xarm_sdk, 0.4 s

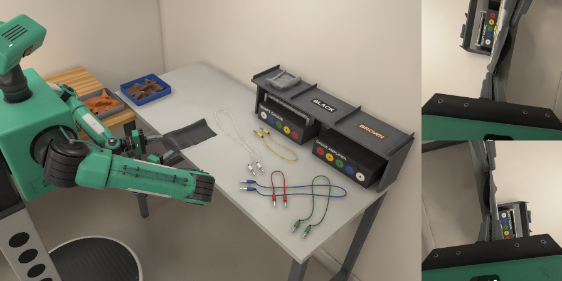R 526 -53 839, 96 28 -3, 3 1 100, 2. L 546 56 849, 92 -39 0, -1 -2 -100, 2. Base. Camera -89 -1071 1891, 49 59 -64, 77 -64 0
right.set_servo_cartesian([526.4, -53.2, 839.0, 91.5, 0.0, 106.3])
right.set_gripper_position(16)
left.set_servo_cartesian([546.2, 56.0, 849.0, -89.9, -1.1, -112.8])
left.set_gripper_position(17)
base.move(0.0, 0.0, 0.0)

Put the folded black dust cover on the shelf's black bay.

right.set_servo_cartesian([527.0, -53.4, 848.0, 91.1, 0.3, 106.3])
right.set_gripper_position(0)
left.set_servo_cartesian([547.1, 56.2, 858.0, -89.6, -1.0, -112.8])
left.set_gripper_position(0)
